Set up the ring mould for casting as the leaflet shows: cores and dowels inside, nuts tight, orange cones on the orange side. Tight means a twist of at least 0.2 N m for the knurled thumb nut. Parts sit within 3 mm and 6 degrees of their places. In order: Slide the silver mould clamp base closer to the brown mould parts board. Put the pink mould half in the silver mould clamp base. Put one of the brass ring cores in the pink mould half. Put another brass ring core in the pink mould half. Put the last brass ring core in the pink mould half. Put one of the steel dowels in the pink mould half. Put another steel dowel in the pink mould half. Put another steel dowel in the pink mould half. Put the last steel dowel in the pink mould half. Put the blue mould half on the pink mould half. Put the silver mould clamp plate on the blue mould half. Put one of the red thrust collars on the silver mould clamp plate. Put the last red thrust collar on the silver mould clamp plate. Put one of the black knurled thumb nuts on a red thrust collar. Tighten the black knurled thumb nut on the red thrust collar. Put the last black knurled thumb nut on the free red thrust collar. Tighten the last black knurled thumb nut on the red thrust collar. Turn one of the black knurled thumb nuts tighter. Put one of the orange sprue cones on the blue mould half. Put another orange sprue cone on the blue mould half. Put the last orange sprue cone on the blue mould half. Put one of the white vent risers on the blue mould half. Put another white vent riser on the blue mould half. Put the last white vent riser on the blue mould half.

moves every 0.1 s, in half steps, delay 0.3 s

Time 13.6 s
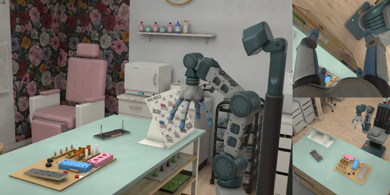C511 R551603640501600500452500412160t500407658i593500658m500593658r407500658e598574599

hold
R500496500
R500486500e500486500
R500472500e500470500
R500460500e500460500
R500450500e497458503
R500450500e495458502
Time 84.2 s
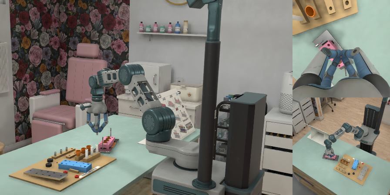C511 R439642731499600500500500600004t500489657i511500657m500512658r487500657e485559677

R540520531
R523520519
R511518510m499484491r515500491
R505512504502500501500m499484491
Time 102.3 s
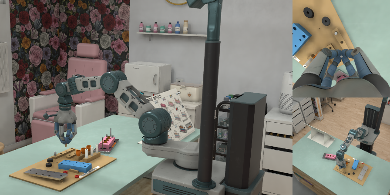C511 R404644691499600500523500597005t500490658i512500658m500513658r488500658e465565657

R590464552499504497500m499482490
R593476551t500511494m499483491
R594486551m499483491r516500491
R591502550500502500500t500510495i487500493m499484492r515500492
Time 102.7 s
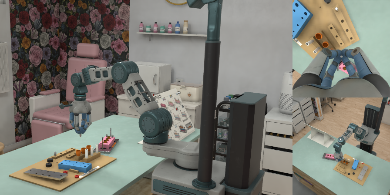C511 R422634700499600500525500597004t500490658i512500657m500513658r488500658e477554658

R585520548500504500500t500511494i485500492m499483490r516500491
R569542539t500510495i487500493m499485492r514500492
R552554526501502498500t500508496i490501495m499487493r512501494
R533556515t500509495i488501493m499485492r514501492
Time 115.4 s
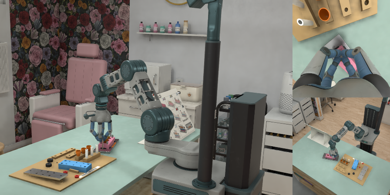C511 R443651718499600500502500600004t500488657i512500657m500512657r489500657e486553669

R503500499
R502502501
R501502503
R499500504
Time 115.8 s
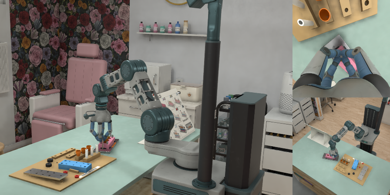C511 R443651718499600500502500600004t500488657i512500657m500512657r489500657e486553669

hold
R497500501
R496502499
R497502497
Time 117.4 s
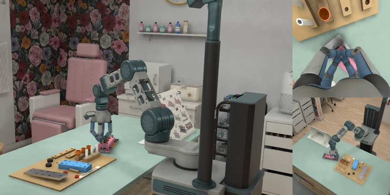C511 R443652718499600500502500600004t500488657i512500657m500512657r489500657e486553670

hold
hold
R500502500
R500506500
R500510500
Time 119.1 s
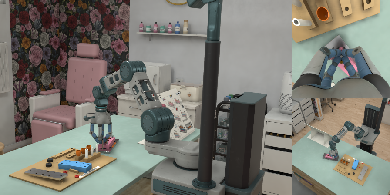C511 R443654718499600500502500600009t500486657i514500657m500514657r486500657e485554670

R500496500i501500501r498500500
R500482500i501500500
R500466500i501500500
R503452499
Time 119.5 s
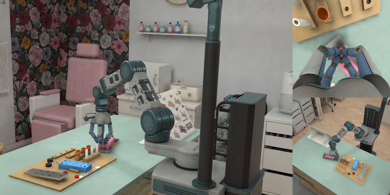C511 R443654718499600500502500600015t500483657i517500657m500517657r483500657e485554670

R504446499
R502452501
R500466500
R500484500
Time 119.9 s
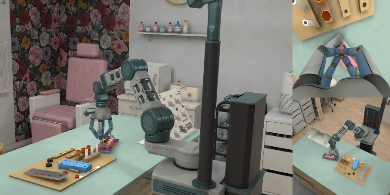C511 R443646717499600500502500600017t500482657i518500657m500518657r482500657e487552668

R500494500
hold
hold
R496492486500498500500t500497500i503500500m500503500r497500500
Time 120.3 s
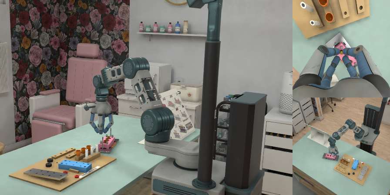C511 R444640718499600500502500600017t500482657i518500657m500518657r482500657e489550667

R491484470500492500500t500485500i514500500m500515500r485500500
R486484449500476500500t500474500i526500500m500526500r474500500
R483488433500460500500t500468500i534500500m500535500r466500500
R479494421500444500500t500471500i531500500m500531500r470500500
R475498411501430498500r480500500
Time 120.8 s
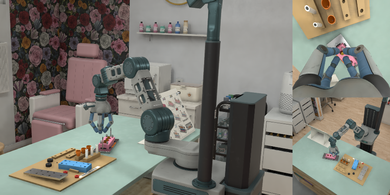C511 R443638715499600500500500600026t500477657i522500657m500522657r478500657e489549664

R476502409501422498500
R479502413498420499500
R482504418498420499500
R483508420498418499500
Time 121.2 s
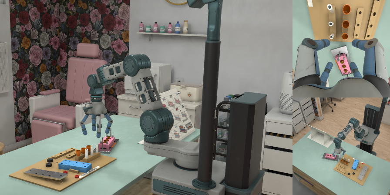C511 R438637698499600500461500592098t500441658i558500658m500558658r442500658e490545655

R480512421500418500500
R482512424500420500500
R482514422500420500500
R481518420498420499500
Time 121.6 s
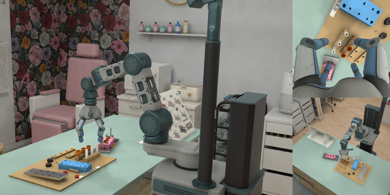C511 R434637683500600500420500560103t500439658i561500658m500561657r439500658e491543647

R480524417498424499500
R481530420500432500500
R486534430500446500500
R487534445500460500500
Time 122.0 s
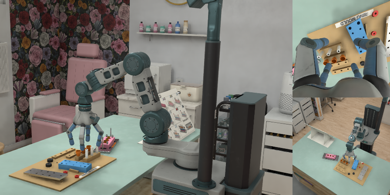C511 R430641663500600500400500497103t500439658i561500658m500561657r439500658e490542641

R491532465500478500500
R494526479500492500500
R499516491
hold
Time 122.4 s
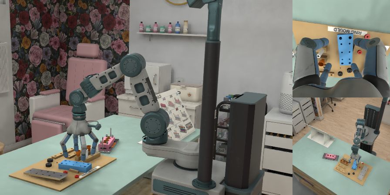C511 R426648648501600500410501456103t500439658i561500658m500561657r439500658e485543636

hold
R500498500
hold
R500506500
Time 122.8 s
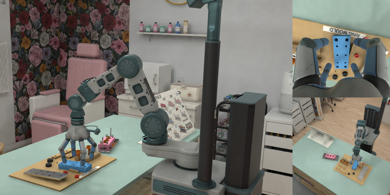C511 R426652646501600500412501453103t500439658i561500658m500561657r439500658e483544635

R501520498
R501530498497500501500
R501532498
R500526500500500500500
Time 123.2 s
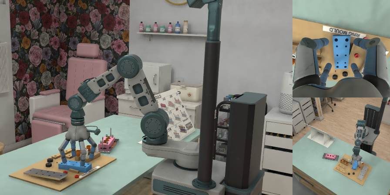C511 R426652646501600500412500453103t500439658i561500658m500561657r439500658e483544635

R500518500
R500512500
hold
hold
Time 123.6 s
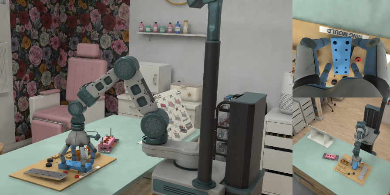C511 R426658645501600499412500453103t500439658i561500658m500561657r439500658e480546636

hold
Rt500505500i495500500m500495500r504500500
hold
Rt500505500i495500500m500495500r505500500
Rt500505500i495500500m500495500r505500500
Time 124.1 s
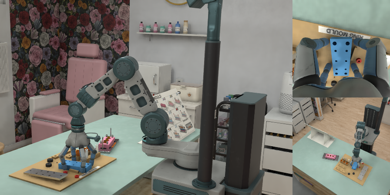C511 R426660645500600499412500453103t500439658i561500658m500561657r439500658e479546636

Rt500505500i495500500m500495500r505500500
Rt500505500i495500500m500495500r505500500
Rt500505500i495500500m500495500r505500500
Rt500501500i495500500m500495500r505500500
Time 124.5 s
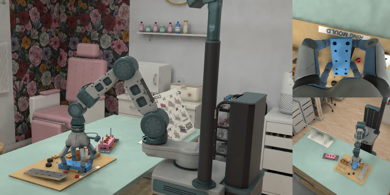C511 R426660645500600499412500453092t500445658i556500658m500556657r444500658e479546636

Ri499500500m500499500r505500500
Rt500504499i494500499m500495499r505500499
Rt500511498i486500497m500486497r514500497
Rt500516497i477500495m500478495r522500495
Rt500516496i477500494m500477494r523500494
Rm500478495
R500490500t500514497
R502478501r521500495
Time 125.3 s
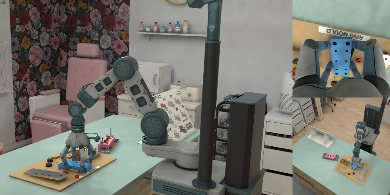C511 R426660645500600499412500453079t500451657i549500657m500549657r451500657e479546636

R502462507
R505450516500502500500
R509440530500508500500
R512436546500518500500
R515432560500528500500
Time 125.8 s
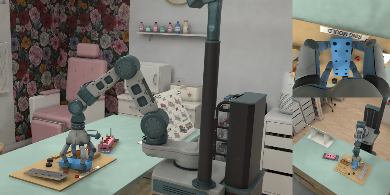C511 R426656646500600499412500453079t500451657i549500657m500549657r451500657e481545636

R520432570500536500500
R523434580500544500500
R523440588500550500500
R523448593500552500500
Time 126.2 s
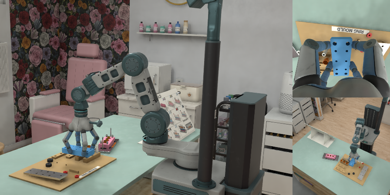C511 R428644653500600499408500461079t500451657i549500657m500549657r451500657e489542639

R525456595501554498500
R528464598500556500500
R528472598500556500500
R530480599500556500500
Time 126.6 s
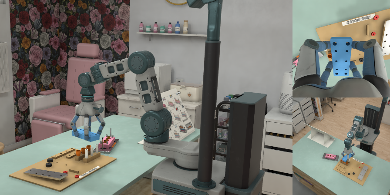C511 R433629673500600499400500499079t500451657i549500657m500549657r451500657e496540644

R527490600500554500500
R529502601500552500500
R531514601500550500500
R531530595502544501500
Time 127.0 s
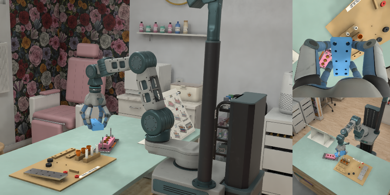C511 R439623694500600499408500540078t500451657i549500657m500549657r451500657e496542652

R526550585502538501500
R520564566502530501500
R514570547502520501500
R509564529502510501500
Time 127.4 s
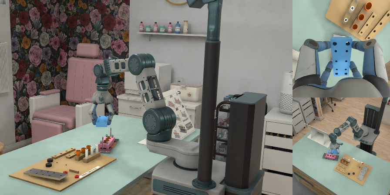C511 R446626715500600498429501570078t500451657i549500657m500549657r451500657e495546665

R506552515
R500540506
R499528502
R498516499
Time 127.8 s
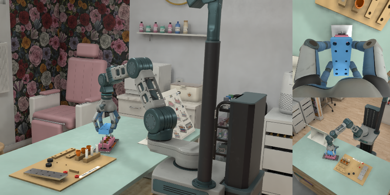C511 R449640726499600499441501581078t500451657i549500657m500549657r451500657e493551674

R498506499
hold
hold
hold
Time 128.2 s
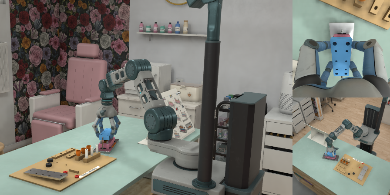C511 R450647728499600499441500581078t500451657i549500657m500549657r451500657e491553676

hold
R500502500
R499506497
R499508497
R498508499
R500510500
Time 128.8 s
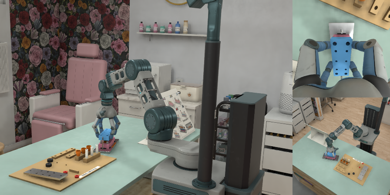C511 R449648727499600499441500581078t500451657i549500657m500549657r451500657e491553676

R500510500
R500510500
R498512499
R498512499
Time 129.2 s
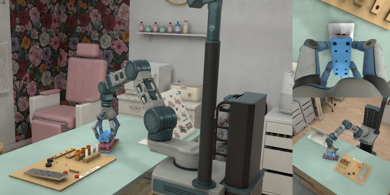C511 R449650727499600499441500581078t500451657i549500657m500549657r451500657e491553677

R500510500
hold
hold
R500502500t500510498i483500496m501484496r516500496
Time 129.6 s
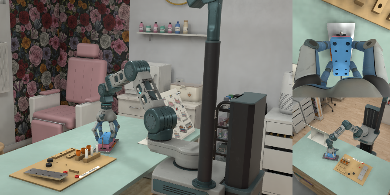C511 R449652727499600499441500581078t500451657i549500657m500549657r451500657e490554677

Rt500503499i494500499m500494499r505500499
Rt500499500i501500500m500501500r499500500
Rt500497500i503500500m500503500r497500500
Rt500496500i505500500m500505500r495500500
Rt500491500i509500500m500509500r491500500
Rt500491500i509500500m500509500r491500500
Rt500496500i504500500m500505500r496500500
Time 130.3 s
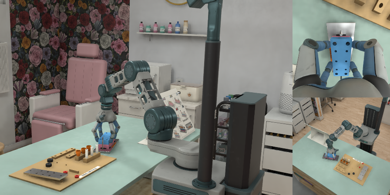C511 R449653727499600500441500581083t500449657i551500657m500551657r449500657e490554677

R500496500m500501500
R500482500
R497464497
R494448487
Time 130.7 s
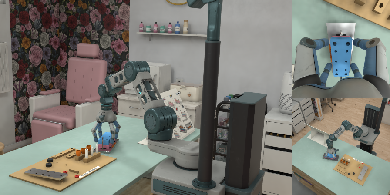C511 R449653727499600499441500581099t500441657i559500657m500559657r441500657e490555677

R488440473
R478438452
R470444435501504498500
R460456419499506497500
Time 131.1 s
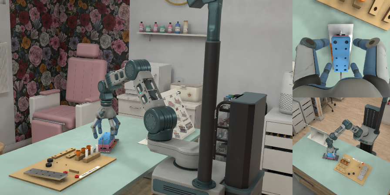C511 R448646726499600499441500581099t500441657i559500657m500559657r441500657e491552675

R453468410499506497500
R451480407499506497500
R451488407499508497500
R452496405499510497500
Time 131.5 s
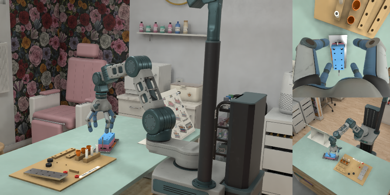C511 R443636716499600500443500582099t500441657i559500657m500559657r441500657e491547665

R450500405499510497500
R448504406499508497500
R447508408498508499500
R451512407498510499500
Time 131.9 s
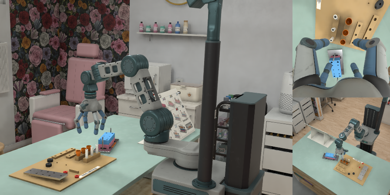C511 R432632693501600499448501586099t500441657i559500657m500559657r441500657e487546653

R454514406497510497500
R451516407499510497500
R451518409499510497500
R453524410499508497500
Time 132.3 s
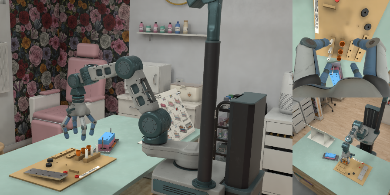C511 R421633673503600498455503589099t500441657i559500657m500559657r441500657e481547644

R453528410499508497500
R453532410498508499500
R455536410500508500500
R459538416500506500500
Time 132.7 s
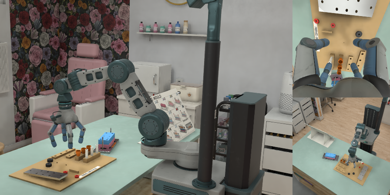C511 R412637656505600497461504592099t500441657i559500657m500559657r441500657e473550636

R461538421500504500500
R467536436498504499500
R474532451
R483528471
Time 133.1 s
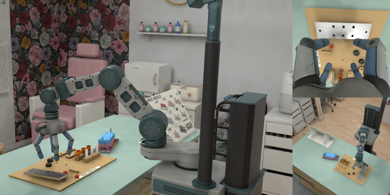C511 R402644637506600497467505594099t500441657i559500657m500559657r441500657e464557627

R491524482499500502500
R496514492
R499504497
hold
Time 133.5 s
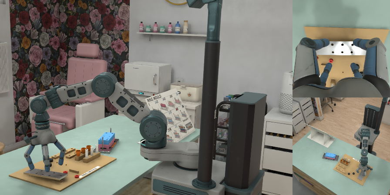C511 R395652624507600496469506595099t500441657i559500657m500559657r441500657e458563622

hold
R500514500t500497500i502500500m500502500r498500500
R499528502
R499530502i502500500
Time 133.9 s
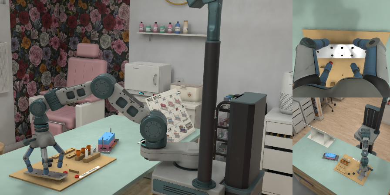C511 R394654623507600496469506595099t500441657i559500657m500559657r441500657e457564622

R499522502
R500510500r499500500
R500504500
hold
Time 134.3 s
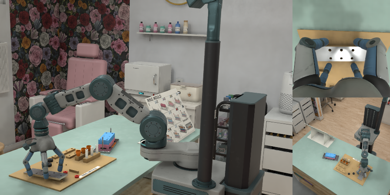C511 R394659623507600496469506595103t500438657i561500657m500561657r439500657e456565622

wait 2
Rt500506500i495500500m500494500r505500500
hold
Rt500506500i495500500r505500500
Rt500505500i495500500m500495500r505500500
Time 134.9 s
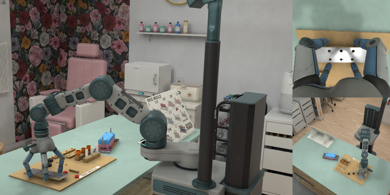C511 R394660623507600496469506595103t500438657i561500657m500561657r439500657e456566622

Rt500505500i495500500m500495500r505500500
Rt500505500i495500500m500495500r505500500
Rt500504500i495500500m500495500r505500500
Rt500500501i495500500m500501500r505500500
